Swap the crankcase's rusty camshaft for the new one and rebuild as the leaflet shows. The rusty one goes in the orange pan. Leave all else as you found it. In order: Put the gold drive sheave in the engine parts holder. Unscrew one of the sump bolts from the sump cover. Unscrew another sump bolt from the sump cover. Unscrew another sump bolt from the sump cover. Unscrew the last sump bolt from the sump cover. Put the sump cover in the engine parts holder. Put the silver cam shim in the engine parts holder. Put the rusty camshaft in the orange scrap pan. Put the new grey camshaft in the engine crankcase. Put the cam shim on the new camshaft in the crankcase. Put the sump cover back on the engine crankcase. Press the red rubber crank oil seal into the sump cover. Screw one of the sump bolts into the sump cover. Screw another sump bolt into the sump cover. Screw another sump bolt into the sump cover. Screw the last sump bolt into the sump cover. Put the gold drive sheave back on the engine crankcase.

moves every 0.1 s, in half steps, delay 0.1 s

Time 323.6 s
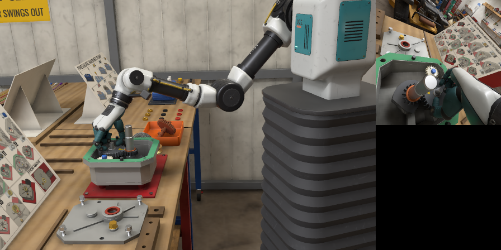C519 R433617533500600500430500429020t517523607i517571607m506544574r490541565l479539558e525584561

R504474499
R502448499
R502418499
R504398522
R509394560500504500500
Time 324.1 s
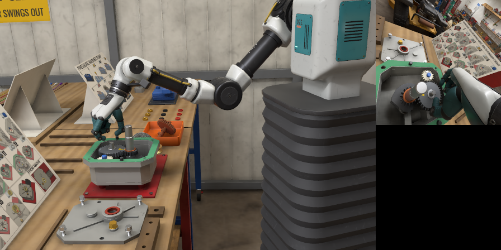C519 R433603534500600500430500429020t517523607i517571607m506544574r491540566l479539559e522581560

R510412601500506500500
R514438631500508500500
R516464637499508498500
R515474627499508498500
R511480599500506500500
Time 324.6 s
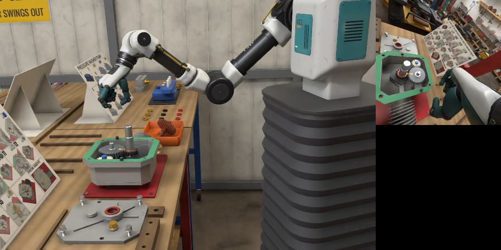C519 R436590560500600500426500433020t517523607i517571607m506544574r491540566l479539559e520582579

R510484564500504500500
R507490533
R503494512
hold
hold
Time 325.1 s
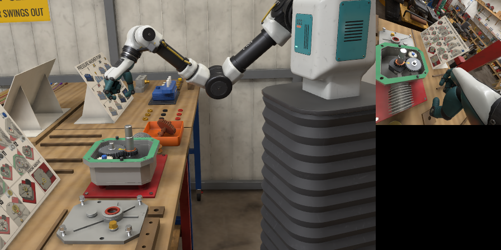C519 R437588572500600500424500435020t517523607i517571607m506544574r491540566l479539559e521581594

hold
hold
R504496499
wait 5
Ri499501502
Rt500495507i499507510m499500510
Rt500484516i501520517m498511532
Rt500473516i505528514m499540547
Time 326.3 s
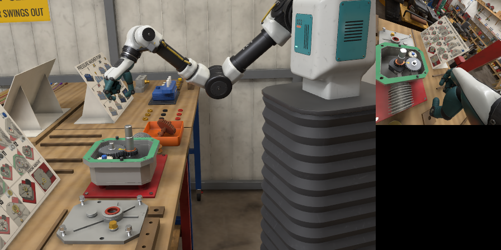C519 R437588572500600500424500435022t517521609i516574612m506543577r491540566l479539559e521581594

Rt499473508i506521506m500553538
Rt499482500i506509500m502544516
Rt498492499i503505499m502526502
Rm501513499
Rt499499500
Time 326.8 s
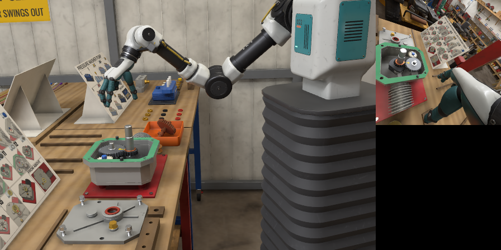C519 R437588572500600500424500435096t516489623i523602626m506600626r491540566l479539559e521581594

hold
B500502500
B502508498
B505516496
B508526493
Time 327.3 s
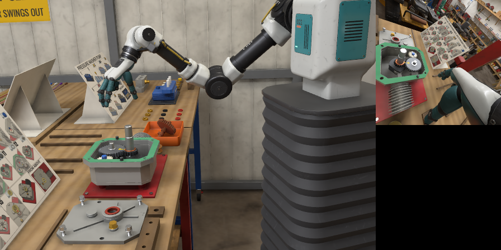C519 R437588572500600500424500435096t515488623i523606624m506606625r491540566l479539559e521581593

B511535491
B513543490
B515550489
B517556486
B519560485
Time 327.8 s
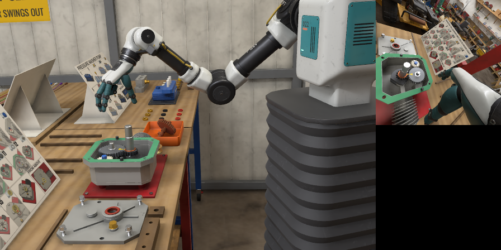C519 R438588556500600500422500437096t515488623i523606624m506606625r491540566l479539559e522581574

B520564484
B520566484
B520567484
B520567484
B519563484
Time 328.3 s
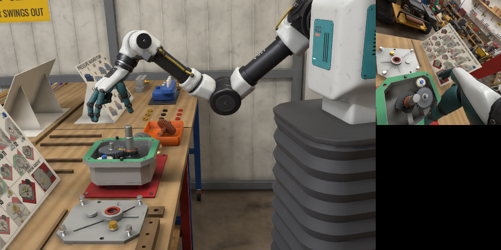C519 R438588529500600500418500442096t515488623i523606624m506606625r491540566l479539559e523581543

B518560485
B518557486
B515549488
B513543490
B510535492
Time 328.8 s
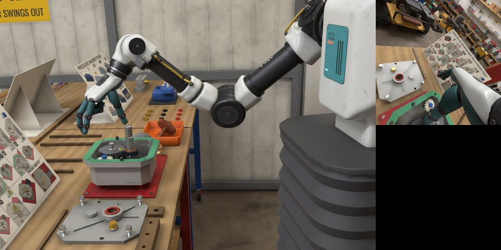C519 R436588505500600500415500447096t515488623i523606624m506606625r491540566l479539559e523581515

B508527493
B505517495
B503508498
hold
hold
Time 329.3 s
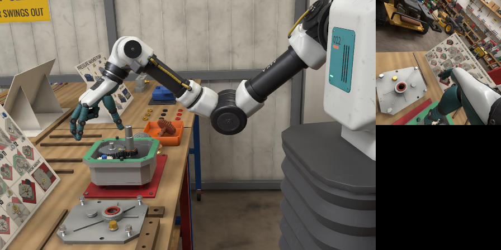C519 R435587495500600500414500448096t515488623i523606624m506606625r491540566l479539559e522581503

hold
hold
hold
R502496495
hold
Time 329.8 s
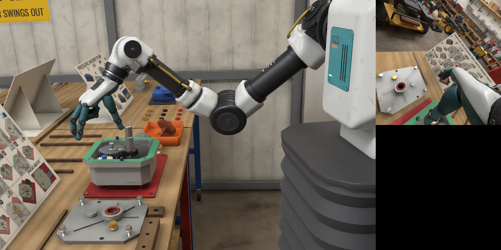C519 R435588495500600500414500448096t515488623i523606624m506606625r491540566l479539559e522581503

hold
hold
hold
R506500488501504502500t500510501i500488501m500491500
R509504473501510502500t500513501i500484501m500488500
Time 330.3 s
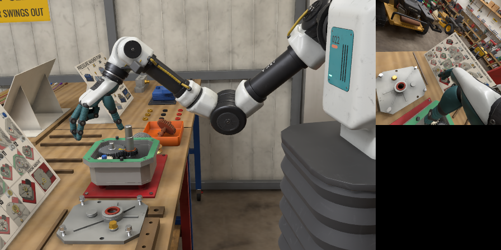C519 R435588496500600500414500449096t515488623i523605624m506606625r491540566l479539559e522581502

R519514451500520504500t500514501i500487500m500488500
R525522432498530505500m500488500
R532542414497538508500i500495500m500495500
R533560407497542508500t500502498m500495500
R531586421499536507500t500499500i500496500m500497500r500500499
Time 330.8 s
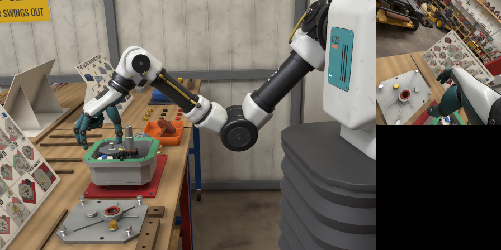C519 R440595482495600499405495469069t515504625i523587625m506589625r491540566l479539559e531593482

R521600446500524504500t500504500i500496500m500494499r500500497l500501498
R510602475499512503500t500502500i500499500m500499500r499500500l500500501
R505590491t500507500i500498500m500499500r499501499l500500499
R502564499t500501500i500502501m500502501r500500502l500500501
R502538499i500502500r500500501
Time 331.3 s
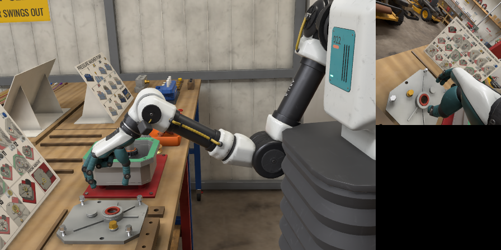C519 R443616472492600499402492484061t515508625i523584625m506585625r490540565l479539559e543599472

R503516496t500498500
hold
hold
R502496499
hold
